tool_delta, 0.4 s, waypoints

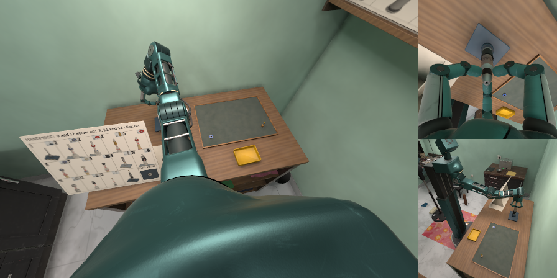R -252 512 516, 0 100 0, 95 0 32, 23, tips 0 -20 136, 17 10 136, -17 10 136. Base. Camera 1493, 0 86 52, 100 0 0

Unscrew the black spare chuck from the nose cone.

R500499500499500512501t500500500i500500500m500500500 B500500500
